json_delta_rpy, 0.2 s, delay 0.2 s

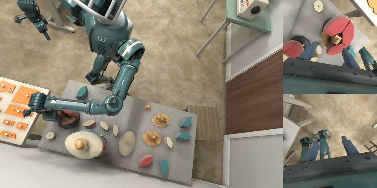R 280 -309 994, 0 0 -100, -16 -99 0, 68. L 537 155 987, 0 0 -100, -59 -81 0, 77. Base. Camera 441 520 1835, -35 -14 -93, -68 72 15

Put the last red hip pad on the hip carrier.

{"left": {"position": {"x": -35.3, "y": 41.7, "z": -5.9}, "rotation": {"roll": 0.1, "pitch": 0.0, "yaw": 15.2}}}
